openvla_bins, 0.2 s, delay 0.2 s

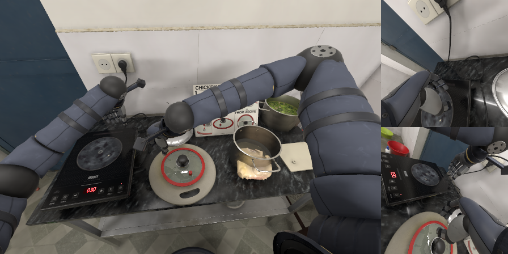R -107 77 512, 0 73 69, -71 -48 52, 28, tips 15 25 124, 24 69 125, 7 68 125, -10 40 66, -21 39 59. L -295 -26 616, 0 73 68, 75 45 -48, 28, tips 15 -26 125, 21 -69 125, 4 -69 125, -12 -69 122, -27 -71 109. Base. Head -18 43. Camera 578, 0 -73 -68

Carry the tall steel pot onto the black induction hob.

128 128 128 128 127 126 76 128 128 128 128 128 128 128 128 128 128 128 128 128 128 128 128 128 128 128 128 128 75 128 128 128 128 128 128 128 128 128 128 128 128 128 128 128 128 128 128 128 128
